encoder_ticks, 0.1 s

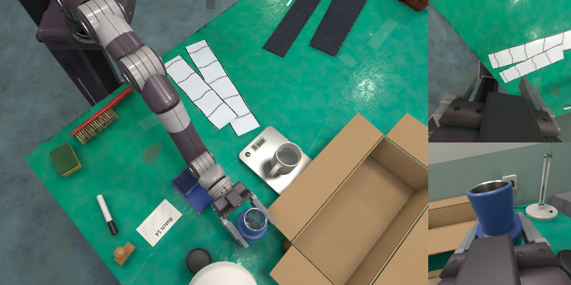R joints 51 79 8 51 -1 -43 0, 530 -767 174, 64 -76 -10, -77 -64 2, 77. L joints -34 30 -1 99 0 51 34, 411 -47 271, 0 0 -100, 0 -100 0, 94. Torso joints 715. Camera 421 -848 908, 0 40 -92, 100 0 0
2630,2950,2143,2626,2033,1562,2043,77,1663,2393,2037,3177,2048,2633,2433,94,715

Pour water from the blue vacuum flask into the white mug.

2629,2955,2144,2623,2035,1557,2044,67,1663,2393,2036,3176,2048,2634,2433,94,715
